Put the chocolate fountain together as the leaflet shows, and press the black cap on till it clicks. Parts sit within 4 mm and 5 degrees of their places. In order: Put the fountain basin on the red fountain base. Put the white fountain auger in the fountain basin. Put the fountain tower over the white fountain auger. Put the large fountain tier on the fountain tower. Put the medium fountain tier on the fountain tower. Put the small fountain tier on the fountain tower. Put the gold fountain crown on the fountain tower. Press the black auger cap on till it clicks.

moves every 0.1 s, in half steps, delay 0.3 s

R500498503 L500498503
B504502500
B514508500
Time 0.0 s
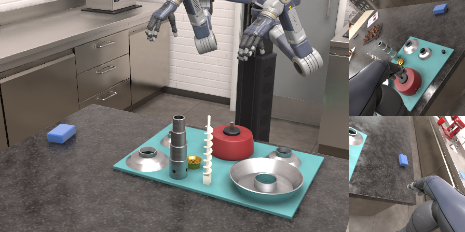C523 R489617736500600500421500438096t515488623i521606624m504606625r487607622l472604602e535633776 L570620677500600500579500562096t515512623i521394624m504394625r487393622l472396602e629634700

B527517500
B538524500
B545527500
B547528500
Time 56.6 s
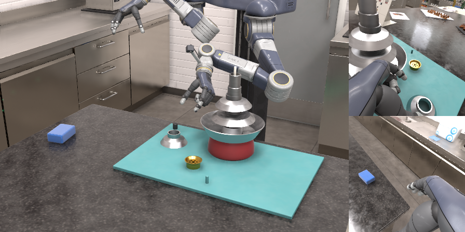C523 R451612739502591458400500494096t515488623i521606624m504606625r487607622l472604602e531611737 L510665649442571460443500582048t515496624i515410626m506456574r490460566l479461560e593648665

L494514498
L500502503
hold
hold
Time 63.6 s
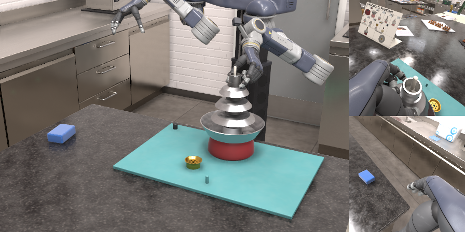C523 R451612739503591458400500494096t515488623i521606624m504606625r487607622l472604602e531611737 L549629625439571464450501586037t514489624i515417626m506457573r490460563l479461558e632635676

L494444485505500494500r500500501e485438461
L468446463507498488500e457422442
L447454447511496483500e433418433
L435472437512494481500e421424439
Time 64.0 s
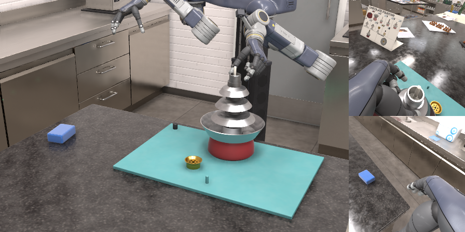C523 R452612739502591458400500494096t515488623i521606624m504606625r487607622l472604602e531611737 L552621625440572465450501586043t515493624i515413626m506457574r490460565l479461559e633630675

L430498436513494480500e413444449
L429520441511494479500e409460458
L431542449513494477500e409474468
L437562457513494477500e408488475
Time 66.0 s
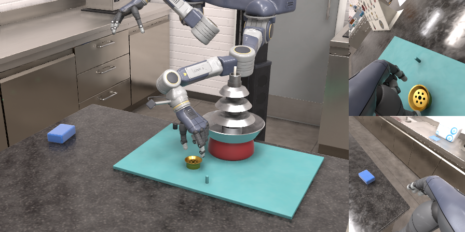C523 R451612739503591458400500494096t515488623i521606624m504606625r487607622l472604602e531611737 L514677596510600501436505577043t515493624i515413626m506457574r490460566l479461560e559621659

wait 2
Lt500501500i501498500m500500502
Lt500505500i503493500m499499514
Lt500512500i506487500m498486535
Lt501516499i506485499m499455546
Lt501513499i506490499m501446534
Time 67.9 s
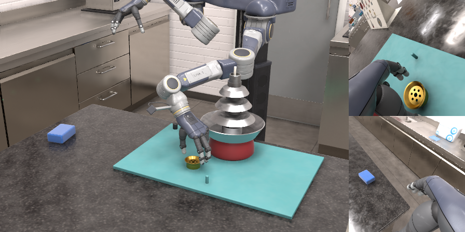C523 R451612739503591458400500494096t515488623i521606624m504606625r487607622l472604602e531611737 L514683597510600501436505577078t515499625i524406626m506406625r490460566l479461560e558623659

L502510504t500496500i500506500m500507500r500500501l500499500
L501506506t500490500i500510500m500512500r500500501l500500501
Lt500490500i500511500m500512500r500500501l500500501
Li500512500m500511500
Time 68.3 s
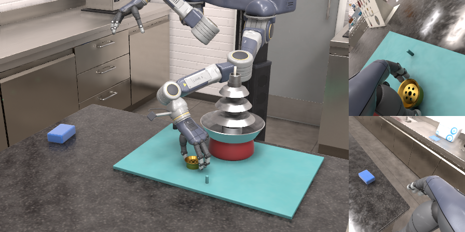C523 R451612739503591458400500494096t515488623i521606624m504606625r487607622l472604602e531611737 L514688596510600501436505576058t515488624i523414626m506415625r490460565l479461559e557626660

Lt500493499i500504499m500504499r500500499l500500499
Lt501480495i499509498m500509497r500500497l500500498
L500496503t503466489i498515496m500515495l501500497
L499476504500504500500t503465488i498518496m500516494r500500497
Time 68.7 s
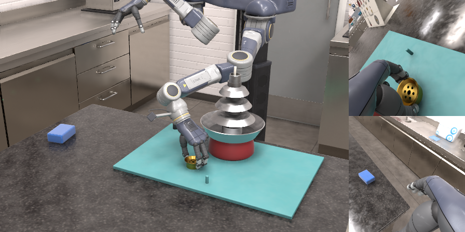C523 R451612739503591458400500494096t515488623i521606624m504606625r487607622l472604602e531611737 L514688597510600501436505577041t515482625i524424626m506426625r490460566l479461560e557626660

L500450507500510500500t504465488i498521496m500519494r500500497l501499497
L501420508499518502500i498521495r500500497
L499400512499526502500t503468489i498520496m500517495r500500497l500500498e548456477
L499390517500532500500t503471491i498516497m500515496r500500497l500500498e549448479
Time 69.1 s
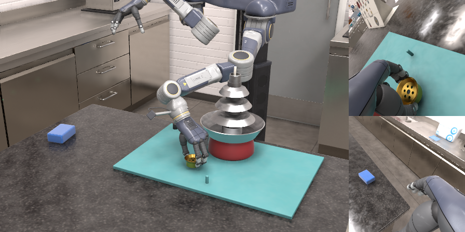C523 R451612739503591458400500494096t515488623i521606624m504606625r487607622l472604602e531611737 L514685597510600501438505578037t515478624i524424625m506427625r490460563l479461557e558625660

L501390521500536500500t502475493i498514497m500513496l500500498e551450483
L503392522500536500500t502478494i498513497m500511496r500499498l500499498e551452489
L506394525500536500500t501481495i498512498m500510497r500499498l500499498e547454491
L514396528502538501500t501482496i498511498m500509497e552456495
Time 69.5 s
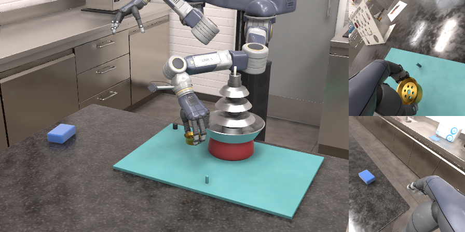C523 R452612739503591458400500494096t515488623i521606624m504606625r487607622l472604602e531611737 L514664599509600499455505589037t515479624i525425625m506427625r490460559l479460554e569617655

L521400531502538501500r499499499l500499499e557460498
L527402534500536503500t502480495i498512498m500509497e562460502
L535404537499536502500t502478495m500510497r500498499
L542408540500538500500t502476494i498513498m500511497
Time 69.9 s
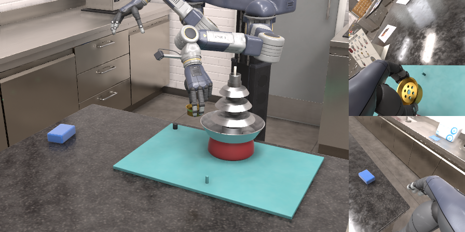C523 R451612739503591458400500494096t515488623i521606624m504606625r487607622l472604602e531611736 L516639605507600496485505599038t515480624i524425625m506428625r490459557l478459551e584604653

L550414543502538501500t502474493i498514497m500512496
L563422546502536501500e578480520
L577432547500534500500t502475493e586488526
L585446547500532500500e588504530
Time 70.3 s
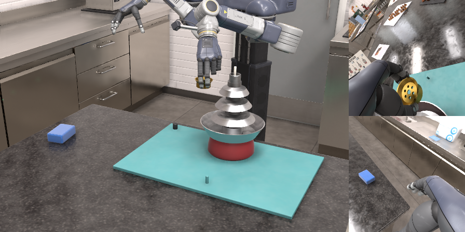C523 R451612739503591458400500494096t515488623i521606624m504606625r487607622l472604602e531611737 L524622612505600494510506599038t515479624i524425625m506428625r490457556l478458551e595599654

L586464546502530501500e581518532
L569486535502524501500e566526528
L546504523502516501500t502476494m500511497
L521508511503508500500
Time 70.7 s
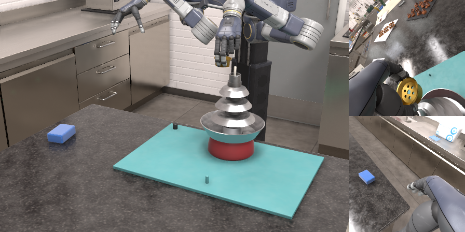C523 R452612739503591458400500494096t515488623i521606624m504606625r487607622l472604602e531611736 L543608622503600492537506593037t515479624i524425625m506428625r490457556l478458551e618598662

Lt502477495i498513498
hold
Lt502478495i498512498m501510497
Lt502479495m501509497
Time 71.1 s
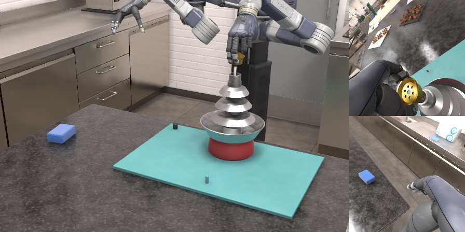C523 R452612739503591458400500494096t515488623i521606624m504606625r487607622l472604602e531611737 L549609625502600492545506589037t515479624i524425625m505428625r490457556l478458551e624602664

L500502503t502480495
L500508500498500499500i498512498
L500512500497500498500
L499510502498500496500
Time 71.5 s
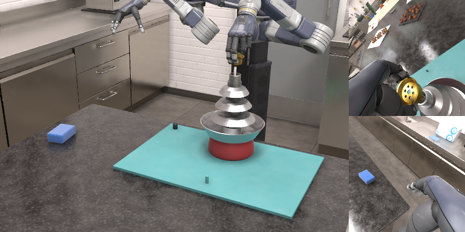C523 R451612739503591458400500494096t515488623i521606624m504606625r487607622l472604602e531611737 L549609625502600493544505589038t516479624i524425625m506428625r490457556l478458551e624602664

L500508503498500496500t502479495
L500508503497500498500m500510497
L502510501497500498500
L502510501
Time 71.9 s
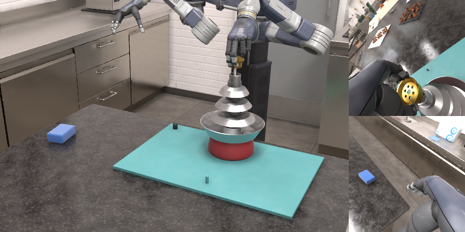C523 R451612739503591458400500494096t515488623i521606624m504606625r487607622l472604602e531611737 L549611624505600492545505589038t516479624i524425625m506428625r490457556l478458551e624603664

L500510503
L501510506
L502510504
L500510503
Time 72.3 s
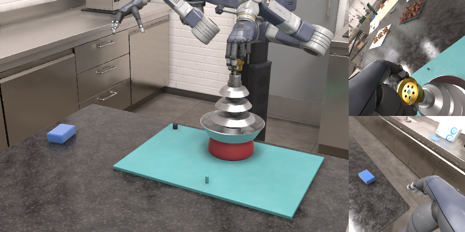C523 R451612739503591458400500494096t515488623i521606624m504606625r487607622l472604602e531611737 L549614624506599490545506589038t516479624i524425625m506428625r490457556l478458551e624604664

L500510503
L500508503
L500508503
L499508504
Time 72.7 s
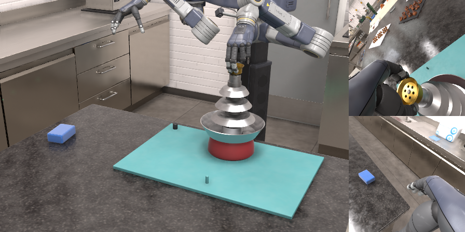C523 R451612739503591458400500494096t515488623i521606624m504606625r487607622l472604602e531611737 L549617624506599490545506589038t516479624i524425625m506428625r490457556l478458551e625606665

L502508504
L502510504e505502504
L500510503
L499508504
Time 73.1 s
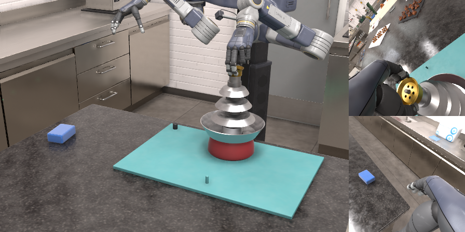C523 R451612739503591458400500494096t515488623i521606624m504606625r487607622l472604602e531611737 L549619624506599490545506589038t516479624i524425625m506428625r490457556l478458551e625607665

hold
hold
Lt501484497i498510499m500507498
L500500503t500495499i499503499m500503499
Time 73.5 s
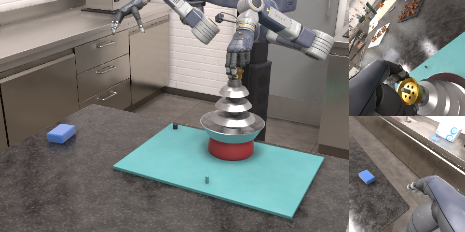C523 R451612739503591458400500494096t515488623i521606624m504606625r487607622l472604602e531611737 L549621624506599490545506589038t516479624i524425625m506428625r490457556l478458551e626608665

Lt500501500i500499500m500499500
Lt500502500i500498500m500498500
Lt500503500i500497500m500497500
Lt500504500i500496500m500496500
Lt500511500i500490500m500488500r500500503l500500503
Li500493500r500501504l500501503
Lt499507500r500502507l501502506
Lt499502500l500501503
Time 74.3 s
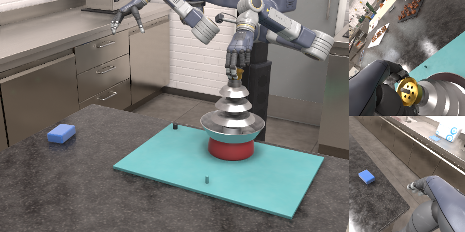C523 R451612739503591458400500494096t515488623i521606624m504606625r487607622l472604602e531611737 L549621624506599490545506589046t516483624i524421625m506424625r490457556l478458551e626608665

L499494504t499503500i500497500m500497500r499499503l500500503
L498480506t500503500m500497500r500500502l500500502
L491468508r500500502
L473474522
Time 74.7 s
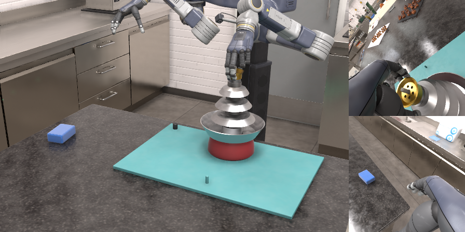C523 R451612739503591458400500494096t515488623i521606624m504606625r487607622l472604602e531611737 L549621624506599490545506589064t515493624i524414625m506414625r490459563l478460557e626608665

L452490536499502502500t500495500i499504500m500504500r500501501l500501501
L433512547499504502500t500488500i500512500m500512500r500501501e459490478
L425530556500504503500t500488500m500512500e454494477
L425542561502504504500t500491500i500504500m500504500r500500499
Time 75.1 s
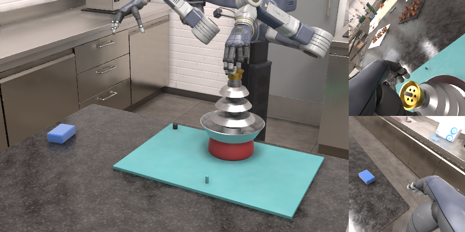C523 R452612739502591458400500494096t515488623i521606624m504606625r487607622l472604602e531611737 L545617627506599490545506589069t515495624i524411625m506411625r490459565l478460558e621605662

L433550562502504504500t500499500i500503500m500502500r499500500
L437558560499504504500t500496499i499504499m500504499r499500500
L441562558499506504500t501484497i499511499m500511498r500500498l501499498e452522483
Re500502500 L445568559499506504500t500496500i500502500m500502500r501500500l501500500e454524487
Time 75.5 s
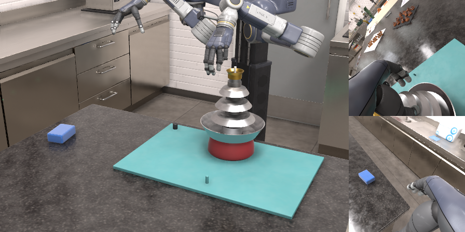C523 R451612739503591458400500494096t515488623i521606624m504606625r487607622l472604602e531611737 L529624638503599490547507588046t515483624i524422626m506422625r490460565l478461559e611605658

L447574560502504504500t500505501i500497501m500497501e454532487
L449578559502506504500e448538493
L453580557499506504500i500497500l500500501e451540495
L457584556499504504500e453544499
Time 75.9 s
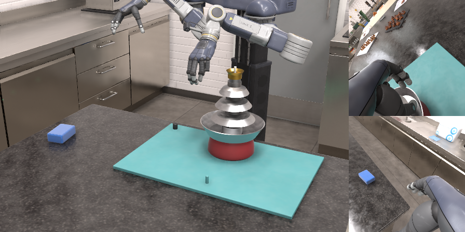C523 R451612739502591458400500494096t515488623i521606624m504606625r487607622l472604602e531611736 L517637649501599490550508586029t516473623i523429625m506429624r490460565l479461558e603609655

L463588555502504504500e458548503
L470590552502504504500e464550505
L475590546499504504500e468550508
L483576535e480542510
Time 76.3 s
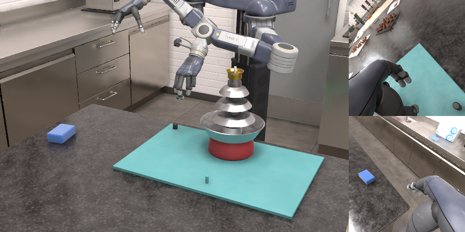C523 R451612739503591458400500494096t515488623i521606624m504606625r487607622l472604602e531611737 L505657662497600491553509584044t515483624i523424625m506424625r491460566l479461560e590620654

L491558525500504503500e490530510
L496532515
hold
hold
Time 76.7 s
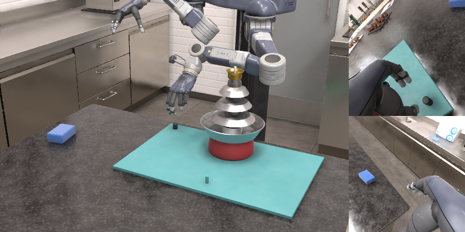C523 R451612739503591458400500494096t515488623i521606624m504606625r487607622l472604602e531611737 L501674670495599491555510583044t515483624i523424625m506424625r491460566l479461560e585628656

hold
L499518502t500499500i500501500m500501500
L500536500498498499500t500495500i500504500m500504500
L500540500t500494500i500505500m500505500
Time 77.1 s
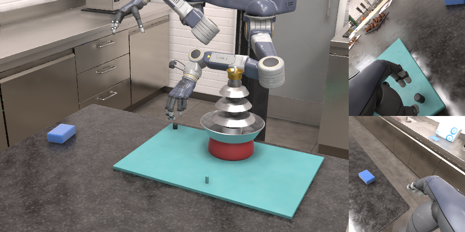C523 R451612739503591458400500494096t515488623i521606624m504606625r487607622l472604602e531611737 L500678672494599491556511582044t515483624i523424625m506424625r491460566l479461560e585630656

L499534502500500500500t500491500i500508500m500508500
L500522503t500489500i500512500m500512500
L500510503t500489500i500512500m500512500
L500504503t500497499i500502499m500502499
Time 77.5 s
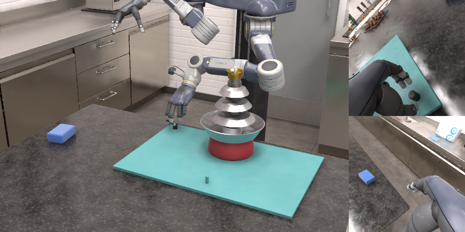C523 R451612739503591458400500494096t515488623i521606624m504606625r487607622l472604602e531611737 L500686671494599491555510583032t515476624i523429625m506430625r491460566l479461560e585634658

Lt501486496i499507498m500507497r499500499l500500498
Lt503473489i498513495m500512494r500500497
Lt504466484i497519493m499517492r500500497l501500497
L500494503r500500497
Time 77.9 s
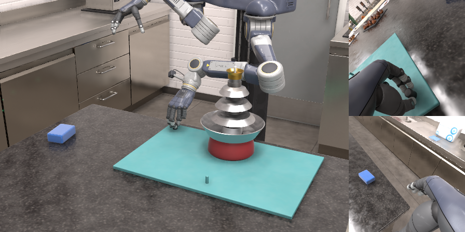C523 R451612739503591458400500494096t515488623i521606624m504606625r487607622l472604602e531611737 L500688671494599491555510583015t515468624i524438625m506438625r491460566l479461560e586635658

L502470501r500500497l501499497e498482493
L506442499i497519492r500500497e499468489
L515416491t503470485r500500497l500500498e513458487
L523398480r500499497l500500498e525450487
